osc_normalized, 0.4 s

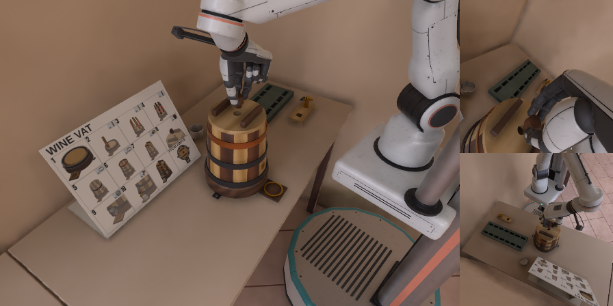R 438 347 1075, 0 0 -100, 37 -93 0, 21, tips 21 46 176, 33 87 177, 9 89 177, -14 61 79, -31 60 72. Camera -69 865 1533, 53 -51 -68, -69 -72 0

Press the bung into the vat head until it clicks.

[0.002, 0.009, -0.105, 0.000, 0.000, 0.000, 0.91, 0.000, 0.000, 0.000, 0.000, 0.000, 0.000, 0.000, 0.000, 0.000, 0.000, 0.000, 0.000, 0.000, 0.000, 0.000]
